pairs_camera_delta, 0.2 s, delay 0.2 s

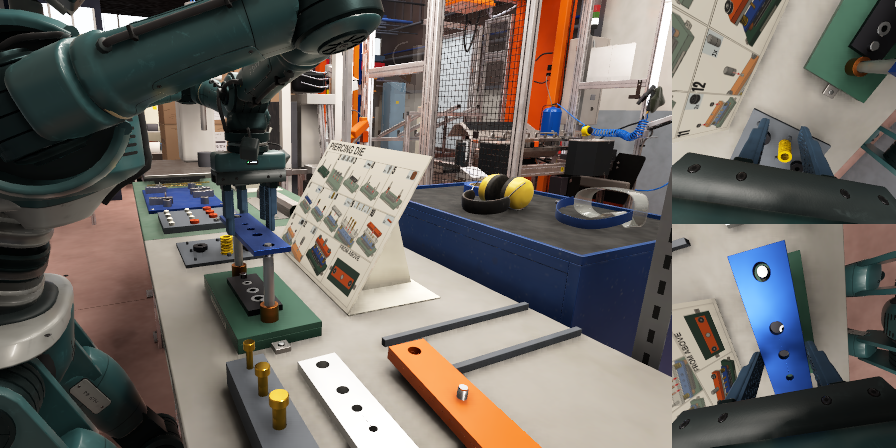R -141 2 714, -1 97 25, -90 10 -43, 56. L -179 -18 940, -2 97 26, -75 16 -64, 39. Base. Camera 337, 1 -97 -25

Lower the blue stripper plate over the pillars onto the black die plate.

R: position x=-1 y=+28 z=+7 grip=-14 | L: position x=-1 y=+0 z=+0
